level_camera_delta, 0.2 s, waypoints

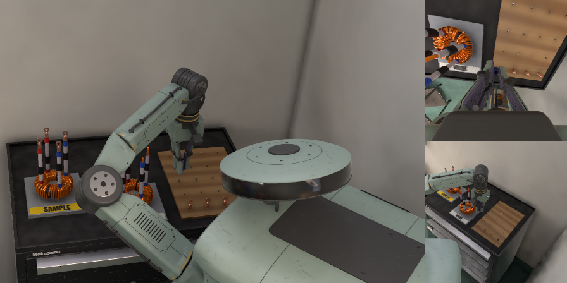R 31 1118 1527, 0 100 1, 91 0 42, 10. Base. Camera 1244, 6 56 83, 99 -10 0

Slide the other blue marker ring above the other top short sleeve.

R466457500500491500490 B500500500
